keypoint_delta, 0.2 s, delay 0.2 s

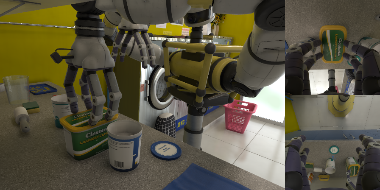R -49 121 1000, 0 100 0, 73 0 -69, 202, tips 29 -117 235, 29 116 235, -29 116 235, -29 -116 235. L -160 239 582, -4 100 3, -73 -5 68, 82, tips 29 53 234, 29 -54 234, -29 -55 234, -29 57 234. Camera 382, 1 29 96, 100 -4 0

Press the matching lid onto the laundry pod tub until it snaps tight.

R500500500500500500500500500 L497517504518504482496495503t500496499i500508499m500508499r500489499
